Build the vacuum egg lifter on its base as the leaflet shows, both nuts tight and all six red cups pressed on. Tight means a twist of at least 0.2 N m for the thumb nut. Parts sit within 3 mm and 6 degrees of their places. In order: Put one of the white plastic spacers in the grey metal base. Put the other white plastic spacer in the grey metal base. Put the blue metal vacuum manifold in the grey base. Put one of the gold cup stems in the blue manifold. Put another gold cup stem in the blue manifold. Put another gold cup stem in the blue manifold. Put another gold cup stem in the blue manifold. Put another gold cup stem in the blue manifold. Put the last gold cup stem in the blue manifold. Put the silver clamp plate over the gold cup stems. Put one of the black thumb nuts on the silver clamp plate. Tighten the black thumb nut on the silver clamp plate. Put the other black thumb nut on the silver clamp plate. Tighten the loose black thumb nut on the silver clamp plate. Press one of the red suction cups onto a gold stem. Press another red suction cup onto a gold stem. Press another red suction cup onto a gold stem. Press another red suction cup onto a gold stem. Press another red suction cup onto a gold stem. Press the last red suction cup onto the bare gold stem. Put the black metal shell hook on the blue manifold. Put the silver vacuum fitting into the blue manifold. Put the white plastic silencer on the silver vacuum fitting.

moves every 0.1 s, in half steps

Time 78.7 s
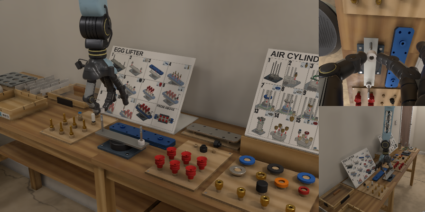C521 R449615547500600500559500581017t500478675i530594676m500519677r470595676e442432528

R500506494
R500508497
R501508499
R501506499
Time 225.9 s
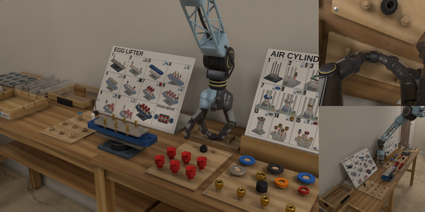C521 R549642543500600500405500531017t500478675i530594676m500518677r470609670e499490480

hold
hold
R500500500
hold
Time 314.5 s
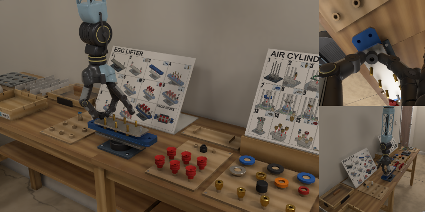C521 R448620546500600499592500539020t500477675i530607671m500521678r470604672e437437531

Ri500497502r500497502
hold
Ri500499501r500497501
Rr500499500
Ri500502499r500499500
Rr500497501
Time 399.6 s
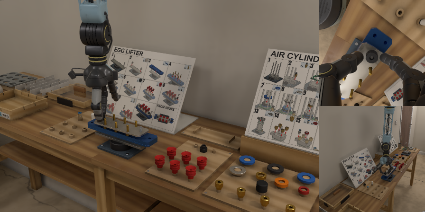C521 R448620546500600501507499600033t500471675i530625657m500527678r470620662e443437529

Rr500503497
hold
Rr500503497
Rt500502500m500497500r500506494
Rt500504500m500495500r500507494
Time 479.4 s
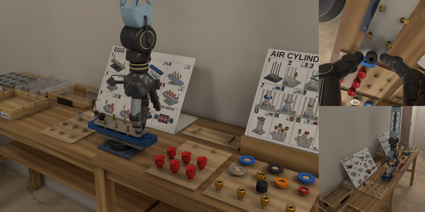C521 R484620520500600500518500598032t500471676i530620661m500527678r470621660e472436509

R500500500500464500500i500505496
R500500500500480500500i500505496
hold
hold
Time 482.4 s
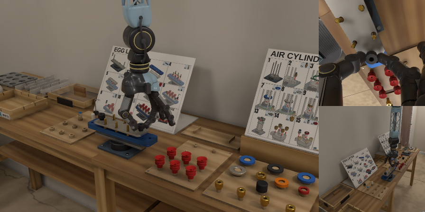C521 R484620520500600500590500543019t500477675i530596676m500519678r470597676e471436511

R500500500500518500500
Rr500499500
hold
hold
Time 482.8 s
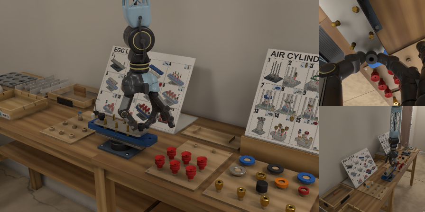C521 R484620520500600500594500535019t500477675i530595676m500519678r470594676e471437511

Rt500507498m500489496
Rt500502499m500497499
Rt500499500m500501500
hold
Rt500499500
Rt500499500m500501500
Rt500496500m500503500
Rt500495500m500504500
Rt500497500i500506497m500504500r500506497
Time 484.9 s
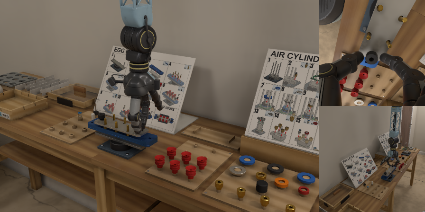C521 R484620520500600499523501597032t500471675i530624657m500527678r470625657e472436509

R500500500500458500500
R500500500500472500500
R500500500500486500500
hold
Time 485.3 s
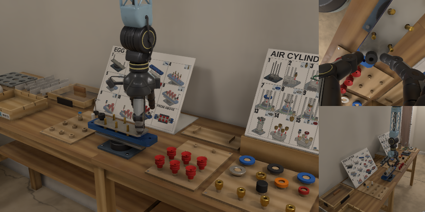C521 R484620520500600499505501600032t500471675i530624657m500527678r470625657e473436509

hold
Rt500502500m500498500
Rt500504500m500495500
hold
Rt500504500m500495500
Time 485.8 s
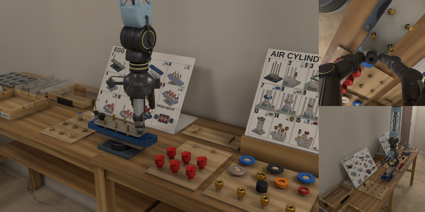C521 R484620520500600499506501600025t500474675i530624657m500522678r470625657e473436509

Rt500504500m500495500
Rt500499500m500495500
Rt500502499i500499501m500495498r500499501
Rt500507497i500495504m500489495r500495505
Rt500512496i500493506m500483493r500493506
Ri500492506r500491507
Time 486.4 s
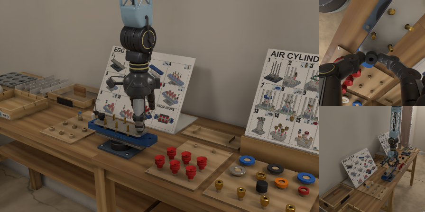C521 R484620521500600499506501600020t500476675i530620660m500519678r470620661e473437509

R500498500500504500500i500492506r500491507
R500498500500512500500i500492506r500494504
R500498500500520500500i500492505
R500498500500532500500i500492505r500499500
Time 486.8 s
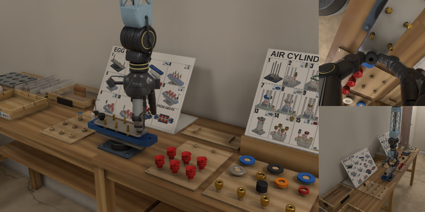C521 R484620521500600499514501599020t500476675i530610668m500519678r470606671e473437509

R500498500500540500500i500492505
R501498499500546500500i500492505
R501498499500550500500i500492504r500505497
R501498499500550500500i500492504
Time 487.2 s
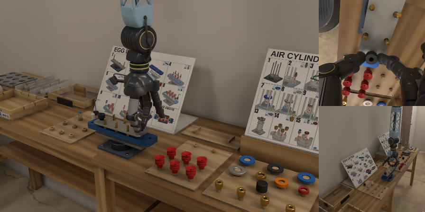C521 R484620521500600499545501589020t500476675i530600674m500520678r470603673e472437510

R501498499500550500500
R500498500500550500500
R500498500500548500500
R500498500500546500500
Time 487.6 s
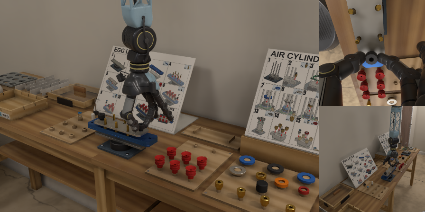C521 R484620521500600499575501567020t500476675i530595676m500520678r470608671e472437510

R500498500500544500500
R500498500500538500500
R500498500500532500500
R499498499500526500500
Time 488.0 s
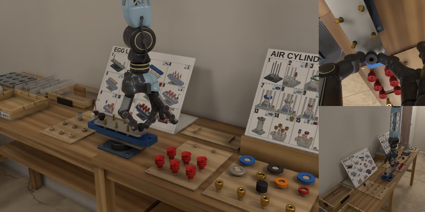C521 R484620521500600500591501542020t500476675i530595676m500520678r470608671e471437510

R499498499500518500500
R499498499500508500500
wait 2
Rt500507498m500489496
Rt500502499m500497499
Rt500499500m500501500
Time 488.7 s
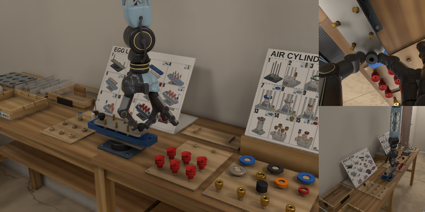C521 R484620520500600500594501535022t500476675i530595676m500521678r470608671e471437511

hold
Rt500499500
Rt500499500m500500499
Rt500496500m500502500
Rm500503500
Rt500498500m500502500
Ri500510495m500503500r500506496
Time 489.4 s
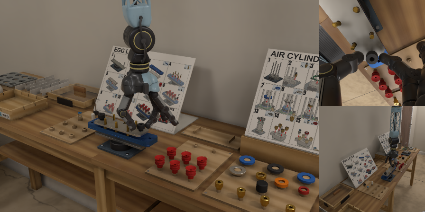C521 R484620520500600500594501535030t500472675i530595676m500525678r470608670e471436511

R500500500500498500500i500519490r500507495
R500500500500486500500i500519488
R500500500500472500500t500499500i500514490r500506496
R500500500500456500500i500510492r500505496
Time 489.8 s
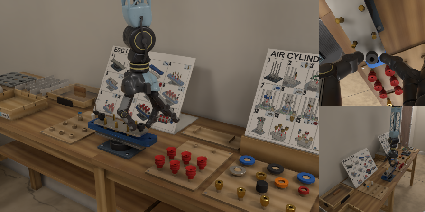C521 R484620520500600500588501548032t500472675i530614666m500527678r470615665e471436510

R500500500500442500500i500512490r500506495
R500500500500436500500i500509492r500509493
R499500499500434500500
R499500499500432500500i500503497
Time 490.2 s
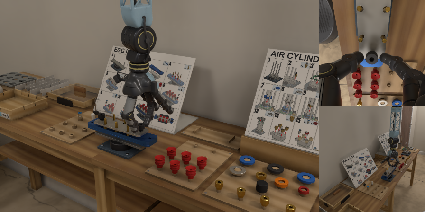C521 R484620520500600499555501583032t500471675i530621660m500527678r470623658e472436510

R500500500500434500500i500503497
R500500500500438500500
R500500500500446500500
R500500500500458500500
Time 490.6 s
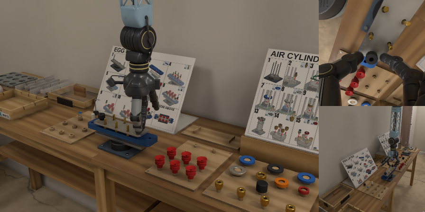C521 R484620520500600500514500599032t500471675i530621661m500527678r470623658e473436509

R500500500500472500500i500503497
hold
R500500500500498500500
Ri500503497
R500498500500500500500
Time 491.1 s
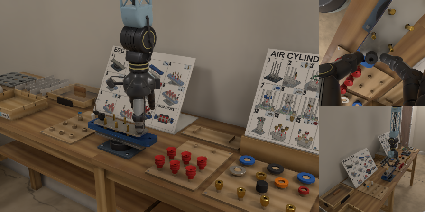C521 R484620520500600500506500600032t500471675i530619662m500527678r470623658e473437509

Ri500503497
Ri500503497
Ri500503497
R501498499
hold
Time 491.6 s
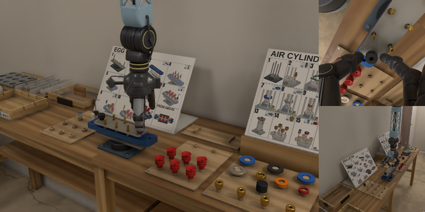C521 R484620520500600500506500600032t500471675i530616665m500527678r470623658e473436509

hold
Ri500506495
Ri500509492
Rt500503500m500496500
Rt500504500m500495500
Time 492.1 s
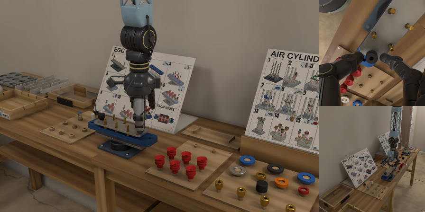C521 R484620520500600500506500600031t500471675i530619662m500526678r470623658e473436509

Rm500495500
Rt500504500m500495500
Rt500504501m500495500
Rm500500499
Rt500501499m500496498
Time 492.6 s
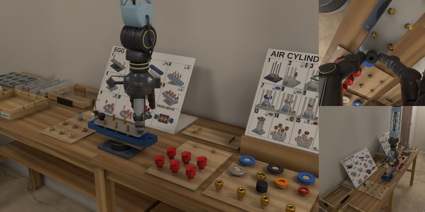C521 R484620520500600500506500600022t500476676i530620661m500521678r470623658e473436509

Rt500505498i500502498m500489496r500498501
Rt500509496i500498502m500482494r500494505
Rt500510496i500494504r500491507
R500500500500506500500t500510496i500493505m500483494r500493505
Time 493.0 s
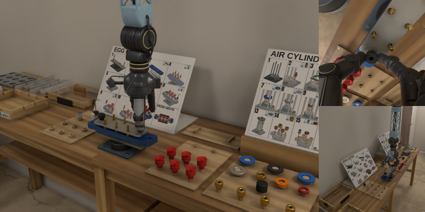C521 R484620520500600500506500600019t500477675i530614665m500519677r470612667e473436509

R500500500500516500500i500493505r500495503
R500500500500526500500i500492505r500499501
R500500500500536500500i500492505
R500500500500544500500
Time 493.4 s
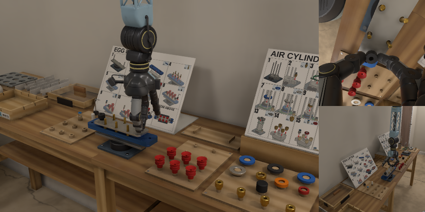C521 R484620520500600500528500596019t500477675i530605671m500519677r470607671e473436509

R500500500500548500500i500494503r500501499
R500500500500550500500
R500500500500550500500i500495502
R500500500500550500500i500495502
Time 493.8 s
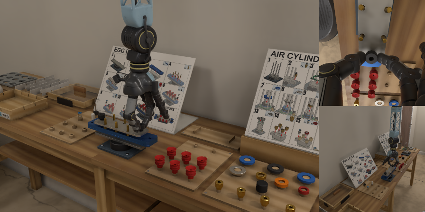C521 R484620520500600500561500579019t500477675i530599674m500519677r470603673e472436509

R500500500500550500500
R500500500500548500500i500496502
R499498501500546500500
R499498501500542500500
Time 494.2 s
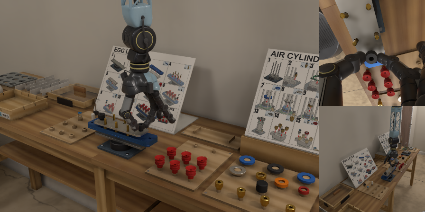C521 R484620520500600500585500553019t500477675i530595676m500519678r470603674e472436510

R499498501500534500500
R499498501500528500500e493500507
R499498501500522500500
R499498501500512500500
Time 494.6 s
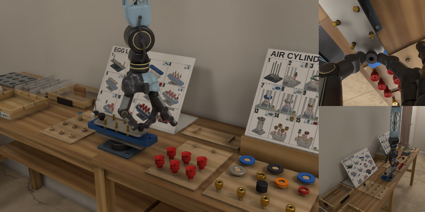C521 R484620520500600500594500535019t500477675i530594677m500519678r470603674e471436511

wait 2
Rt500507498m500489497r500503498
Rt500502499m500497499r500501499
Rt500499500m500500499r500501500
R499500501m500501500
Rt500499500
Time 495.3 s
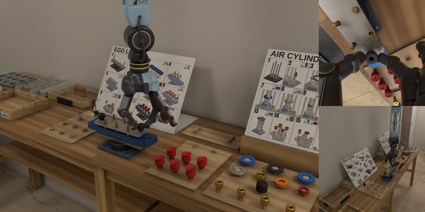C521 R484620521500600500594500535022t500475675i530594677m500521678r470602674e470436511

Rt500499500m500501500r500501500
Rt500496500i500504498m500504500r500502499
Rt500496500m500505499r500502499
Rt500497500i500508496m500504500r500505497
